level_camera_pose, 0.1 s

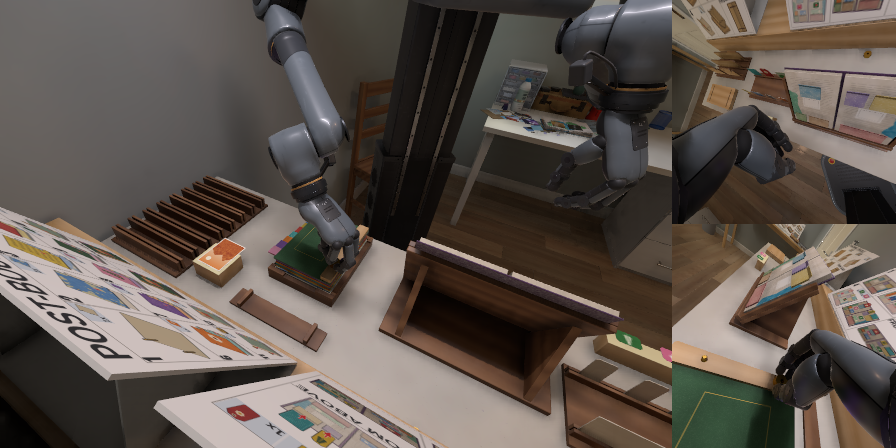R 32 428 415, 1 100 0, 72 0 -70, 13, tips 17 32 123, 25 61 124, 6 62 124, -14 43 56. L 386 241 409, -13 90 43, -42 -44 79, 10, tips 17 -33 124, 25 -60 124, 6 -61 125, -14 -61 121. Base. Camera 513, 5 64 77, 100 -8 0
R508607354501600500572500430013t500500500i500500500m500500500r500500500 L596560352487590543458456579010t500500500i500500500m500500500r500500500 B500500500

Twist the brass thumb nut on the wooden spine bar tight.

R508607354501600500567500426001t502509498i500497499m500495498 L596560352487590543458456579011m500501499
